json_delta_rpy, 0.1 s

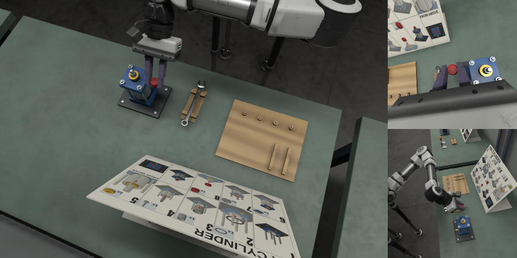R 701 -147 170, 62 2 -79, 2 -100 -1, 23. Base. Camera 970 97 747, -29 -16 -94, -35 94 -5

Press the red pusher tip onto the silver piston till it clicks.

{"arm": {"position": {"x": -3.1, "y": -16.9, "z": 5.9}, "rotation": {"roll": -0.2, "pitch": -0.1, "yaw": -0.2}, "grip": 0.00}}
